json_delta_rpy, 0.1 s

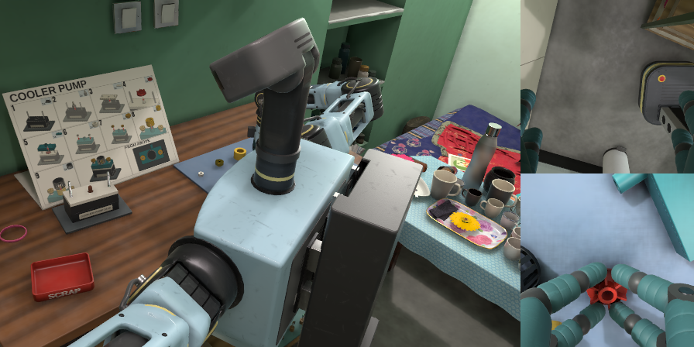R 316 -595 28, 0 -1 -100, -54 84 -1, 3, tips 21 -8 129, 19 11 129, -19 9 130, -19 -10 130. L 337 470 221, 0 0 -100, 0 -100 0, 112, tips 19 66 131, 19 -66 131, -19 -66 131, -19 66 131. Base. Camera -160 576 811, 32 -78 -55, -89 -44 11

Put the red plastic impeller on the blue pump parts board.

{"right": {"position": {"x": -0.2, "y": -0.2, "z": -1.4}, "grip": 0.00}}
